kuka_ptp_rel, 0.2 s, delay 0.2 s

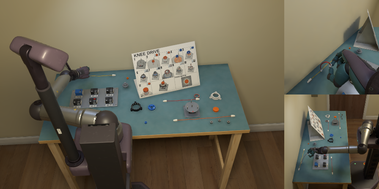R joints -73 90 -76 83 58 24 93, 683 242 133, 63 27 -73, 42 -91 2, 2, tips 17 34 106, 18 57 108, 6 45 62, -11 43 56, -22 42 50. Torso joints 794. Base. Camera -791 -227 1429, 69 4 -72, -1 -100 -7

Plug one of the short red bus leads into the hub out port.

PTP_REL {A1 11.73, A2 -10.71, A3 18.43, A4 4.01, A5 -14.06, A6 -14.90, A7 -5.39}
GRIP(0.0)
SET_thumb({thumb_x 0.3, thumb_y 4.7, thumb_z -2.4})
SET_index({index_x 1.2, index_y -3.5, index_z -2.2})
